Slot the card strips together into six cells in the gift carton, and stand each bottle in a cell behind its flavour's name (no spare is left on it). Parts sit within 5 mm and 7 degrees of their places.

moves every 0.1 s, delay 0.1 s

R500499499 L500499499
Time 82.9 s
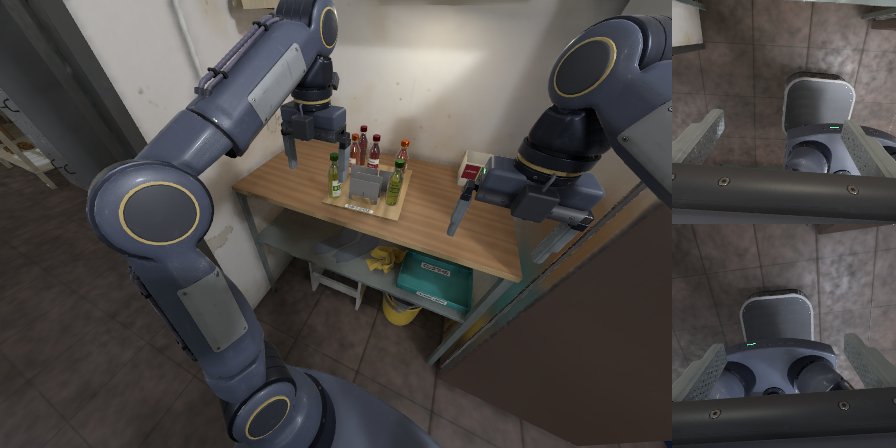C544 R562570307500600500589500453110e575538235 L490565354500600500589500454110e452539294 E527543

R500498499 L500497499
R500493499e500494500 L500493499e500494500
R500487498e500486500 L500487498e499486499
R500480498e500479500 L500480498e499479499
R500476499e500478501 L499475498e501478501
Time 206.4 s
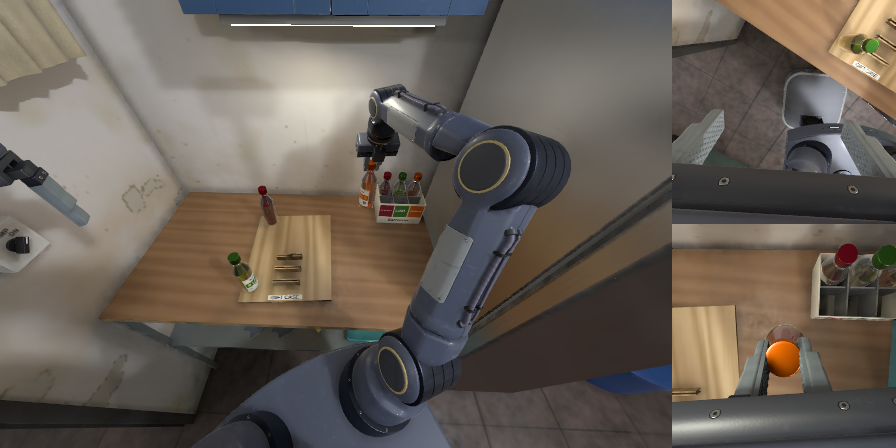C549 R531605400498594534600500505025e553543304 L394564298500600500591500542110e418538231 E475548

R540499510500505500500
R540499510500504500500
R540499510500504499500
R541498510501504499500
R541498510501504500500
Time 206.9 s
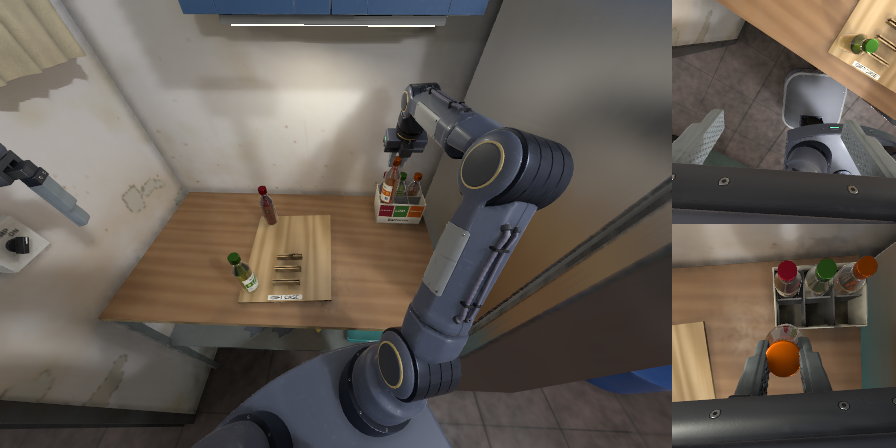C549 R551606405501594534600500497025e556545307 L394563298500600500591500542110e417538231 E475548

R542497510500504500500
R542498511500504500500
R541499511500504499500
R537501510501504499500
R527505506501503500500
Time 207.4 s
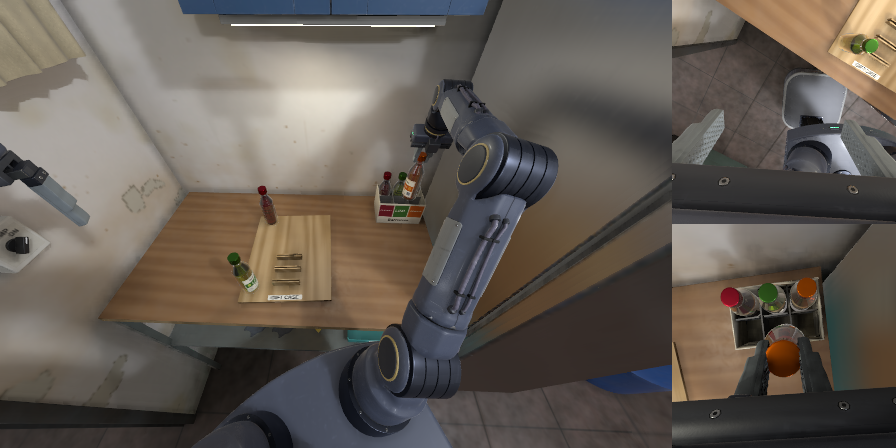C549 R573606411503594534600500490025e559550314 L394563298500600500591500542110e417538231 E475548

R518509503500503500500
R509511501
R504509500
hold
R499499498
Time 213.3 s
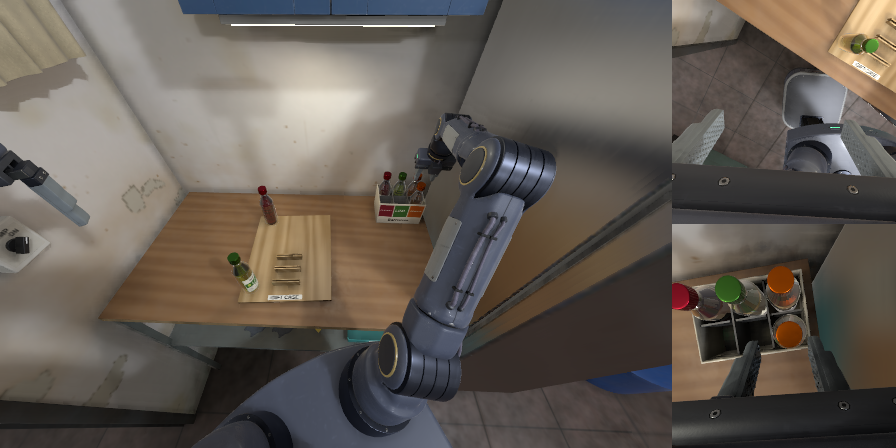C549 R578623410504594534599500488044e561551314 L394563298500600500591500542110e417538231 E475548

R457498475500493500500
R458499476500493500503
R457499476499493500500
R456499476499493500500
R456499476500493500500
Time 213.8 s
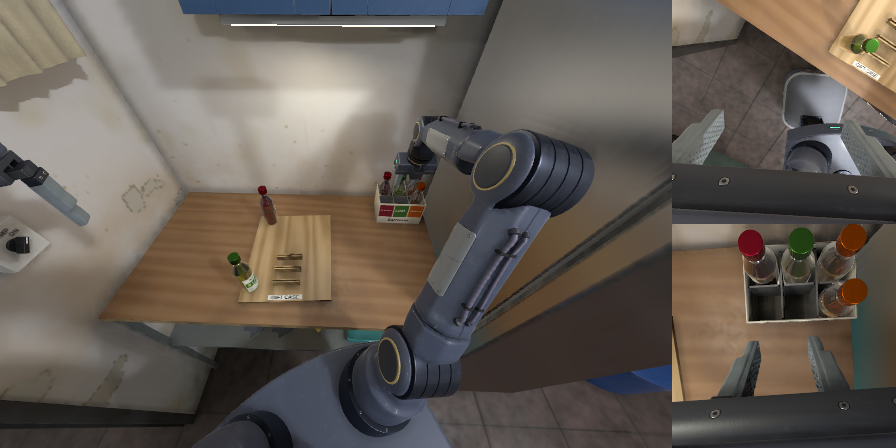C549 R557621399501594534600499500044e558544303 L394563298500600500591500542110e417538231 E475548

R457499476500493500500
R457500476500493501500
R458500477500493501500
R458500478500493500500
R458499477500493500500
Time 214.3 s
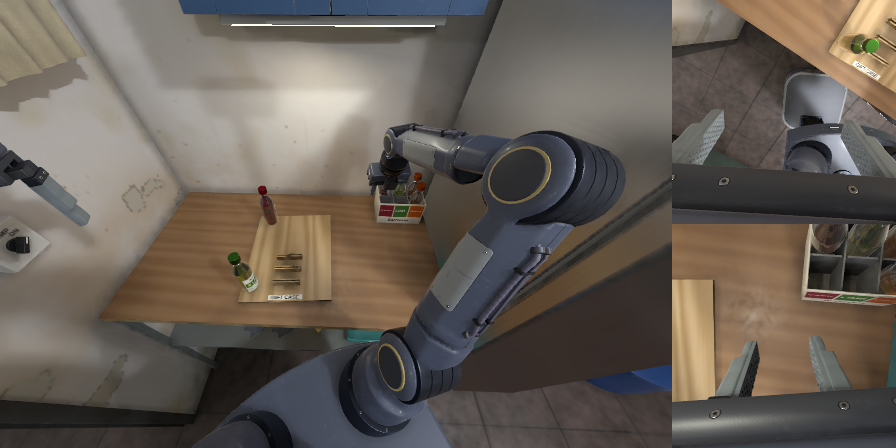C549 R535621387496594534599500512047e557540296 L394564298500600500591500542110e418538231 E475548

R457500475499493500500
R458500474499493500500
R457499474500493500500
R458498475500493501500
R457498475500493501500
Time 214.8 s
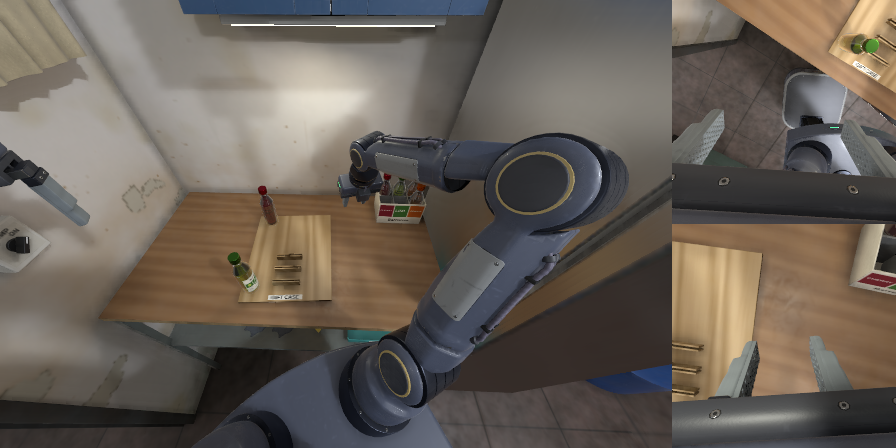C549 R515621377493594533597499523047e556539293 L394564298500600500591500542110e418538231 E475548

R457499476500493500503
R456500475500493500500
R457501475500493500500
R458500476500493500500
R458500477500493500500e487502512
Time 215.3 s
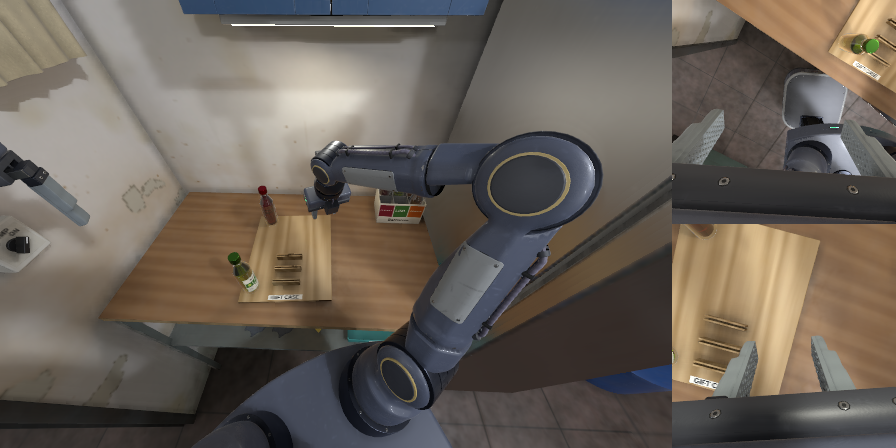C549 R490621363488594532593499536050e552539295 L394564298500600500591500542110e418538231 E475548

R456500477500492501500
R456500477499493501500
R457498475499493500500
R457498474500493500500
R458498474500493501500
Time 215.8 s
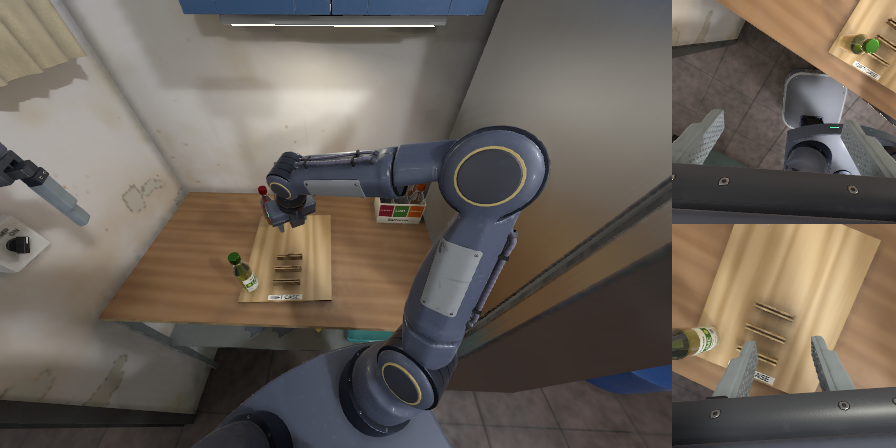C549 R469621353484594530588500547050e543540301 L394564298500600500591500542110e418538231 E475548

R459499475500493501500
R459499477500492500500
R459499477500492500503
R459500477500493500500
R462503479500494501500
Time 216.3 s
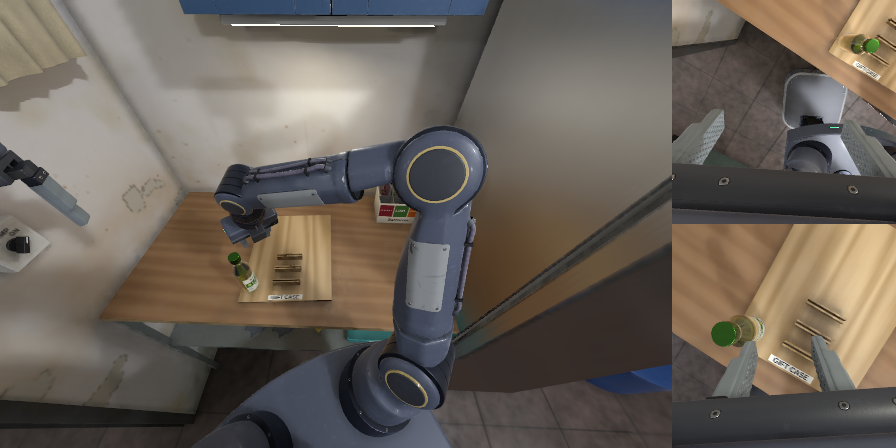C549 R445621340480594527581500559050e529542305 L394564298500600500591500542110e418538231 E475548

R469514484500495501500
R478525491
R487532499500498500500
R494531503
R498525503
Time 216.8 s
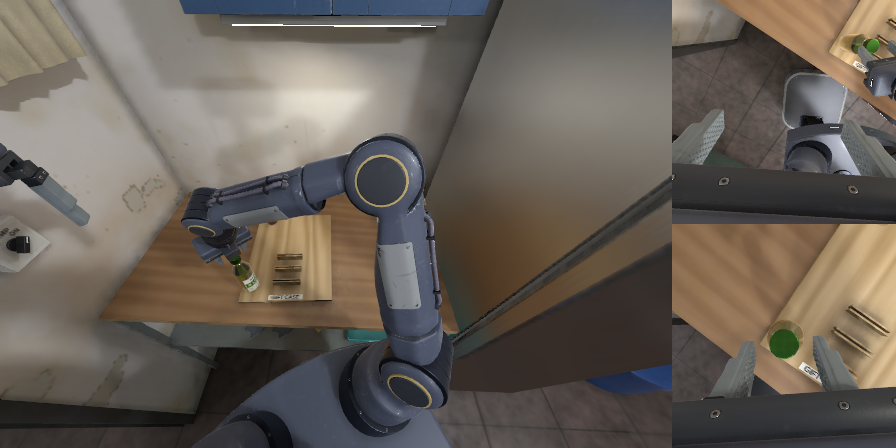C549 R431630334479594526576500565053e515546308 L394564298500600500591500542110e418538231 E475548

R500516501
R501507500
hold
hold
hold
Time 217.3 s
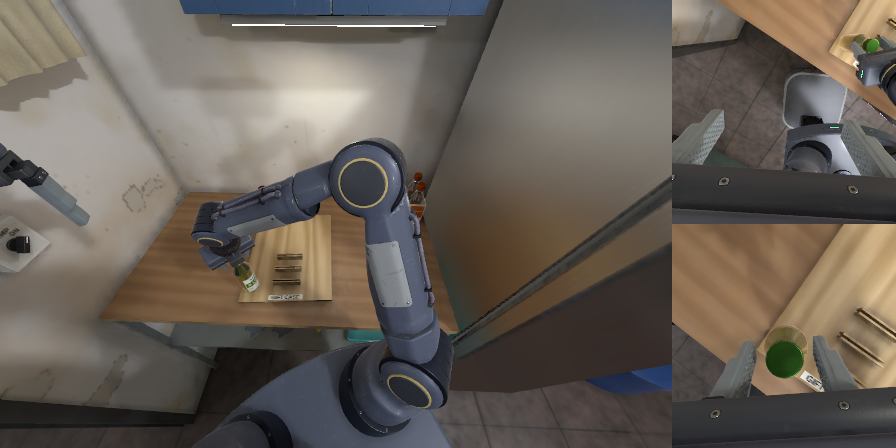C549 R430638335478594526576500565053e512548309 L394564298500600500591500542110e418538231 E475548

R501499499
hold
R502500500
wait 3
R501499499501500500487
hold
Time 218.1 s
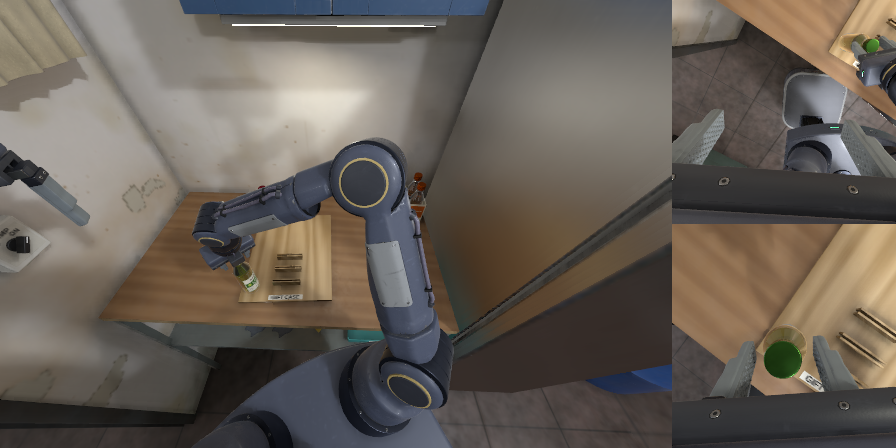C549 R430638335478594526576500565053e512548309 L394564298500600500591500542110e418538231 E475548

hold
R501499499
hold
hold
R501499499500500501460
hold
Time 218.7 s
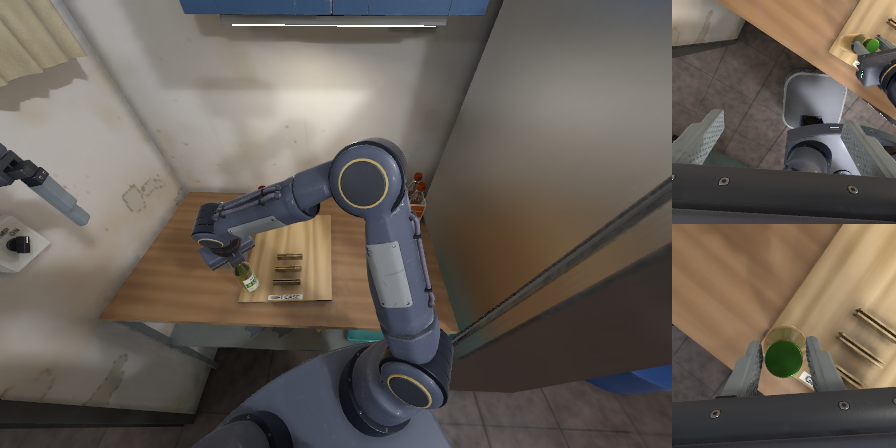C549 R430638335478594526576499565040e512547309 L394564298500600500591500542110e418538231 E475548

hold
hold
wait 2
R501493499
R501485499
R500473499500500500500
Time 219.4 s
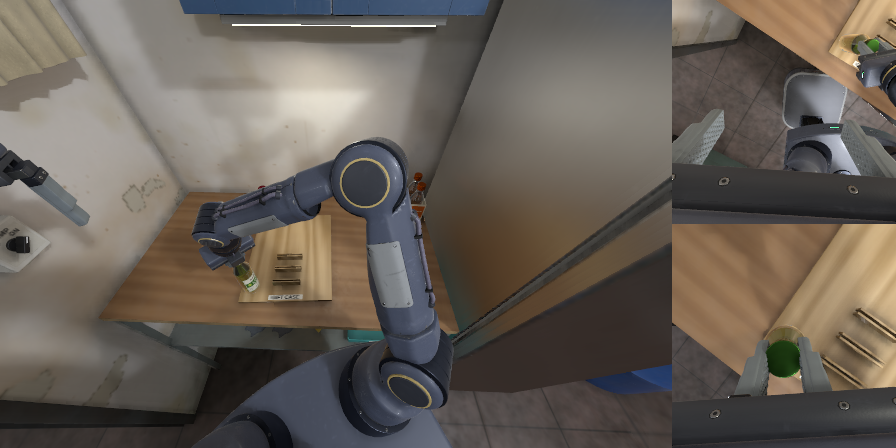C549 R430637335478594526576500565025e512547309 L394564298500600500591500542110e418538231 E475548

R501465499
R502459499
R505460501500501501500
R513468506500502501500
R522479512500504500500
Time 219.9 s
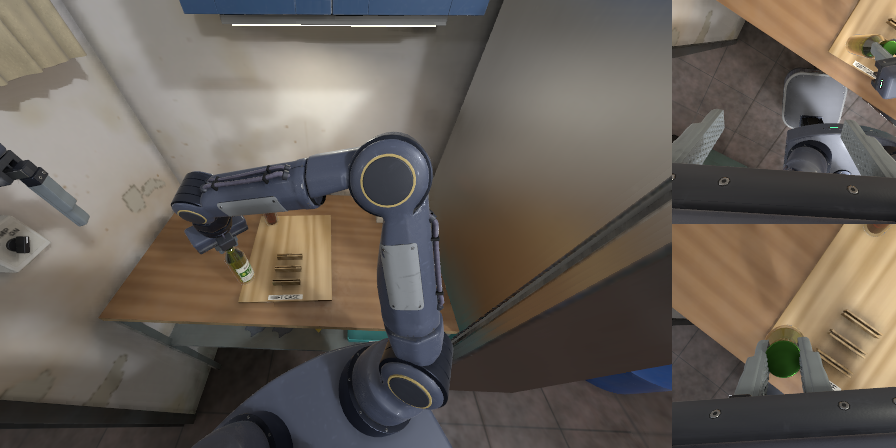C549 R431619335478594526576500564025e518544306 L394564298500600500591500542110e418538231 E475548

R531489517501506500500
R535493520501507500500
R538494521500507500500e527496500
R538494521500507500500
R537493521500506500500
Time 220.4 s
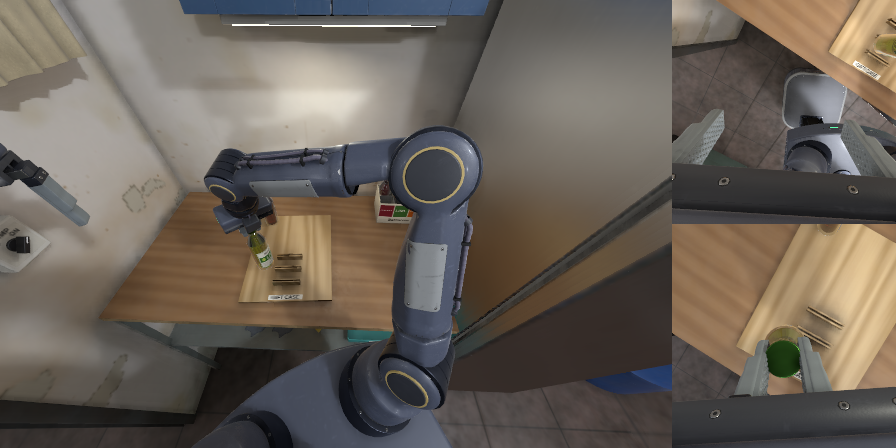C549 R445615343481594528582500557025e529541305 L394564298500600500591500542110e418538231 E475548

R537492521500506500500
R537493520500507500500
R539495521501508500500
R539495520500507500500
R538494520500507500500
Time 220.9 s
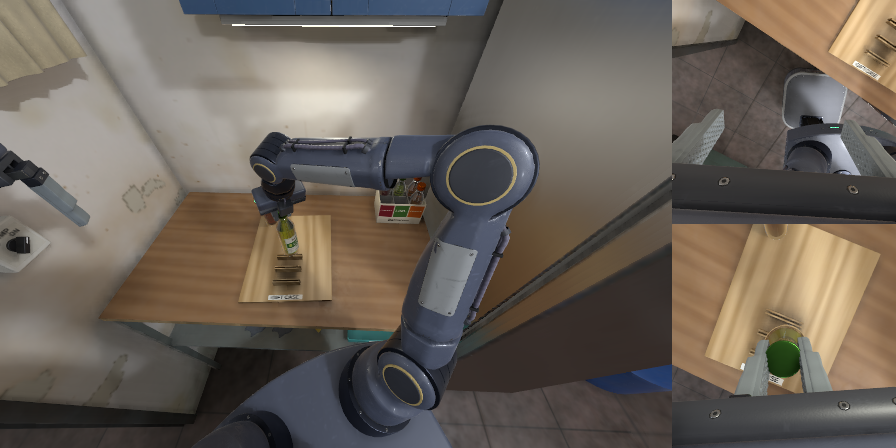C549 R466612355485594531589500546025e541540301 L394564298500600500591500542110e418538231 E475548

R539493522500507500500
R537494522501507500500
R537494521500507500500
R537493519500507500500
R538493519500507499500
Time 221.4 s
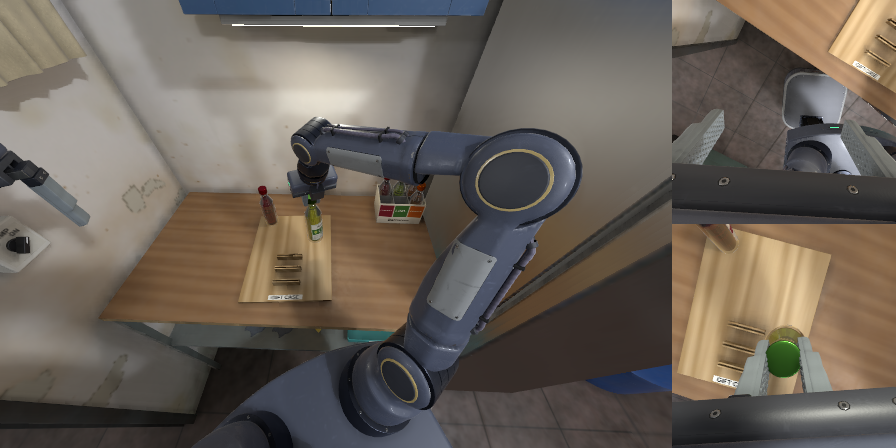C549 R485610366488594532594500534025e550539298 L394564298500600500591500542110e418538231 E475548

R538493519501506499500
R537494519501506500500
R538494520501507500500
R538494520500507500500
R538494520500507500500
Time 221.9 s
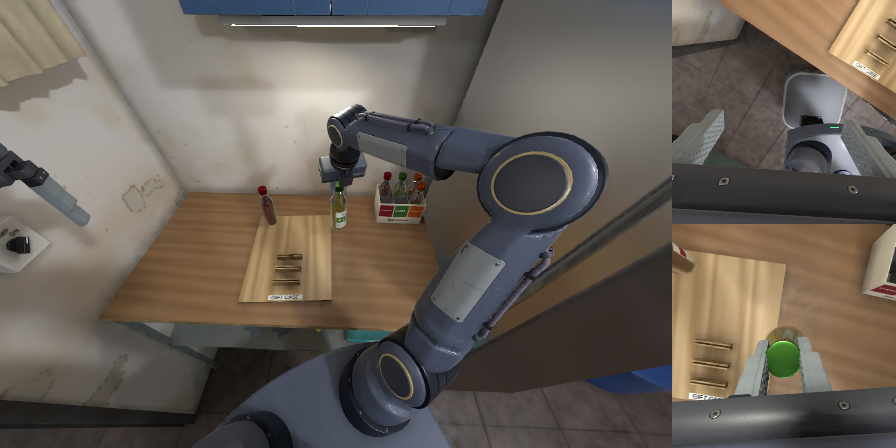C549 R504607377493594533597499523025e554539295 L394564298500600500591500542110e418538231 E475548

R538494519500507500500
R537494519500507500500
R537493519501507500500
R537494519501507500500
R537494520501507500500
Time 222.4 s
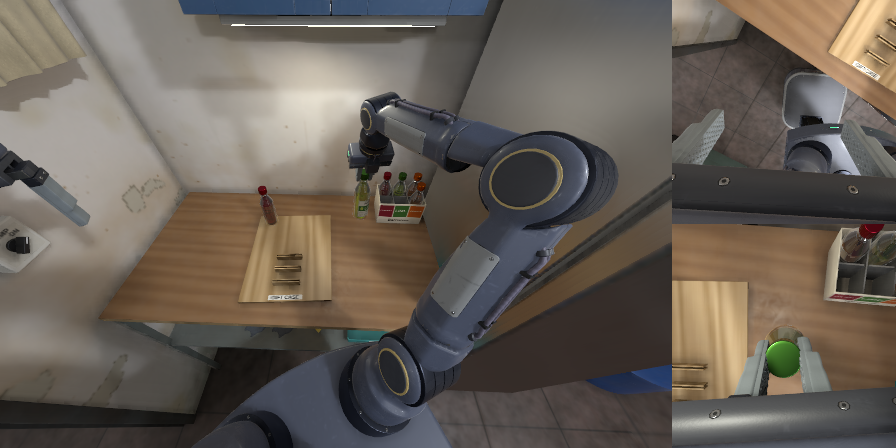C549 R523605387496594534599500511025e556540295 L394564298500600500591500542110e418538231 E475548

R537494521500506499500
R536496522500506499500
R535497523500506500500
R535498523501506500500
R535498522501506500500
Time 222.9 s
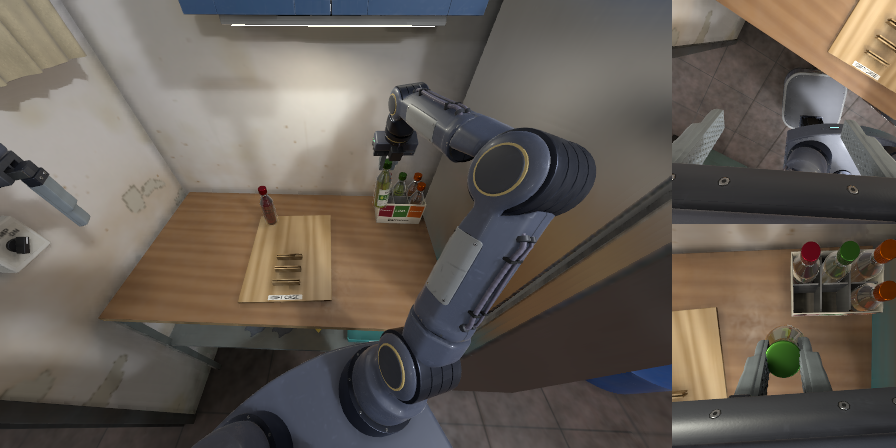C549 R542604399500594534600500500025e556542301 L394564298500600500591500542110e418538231 E475548

R535498522501506499500
R535498522500505499500
R535499523500505500500
R534501522501505500500
R526506515501504500500
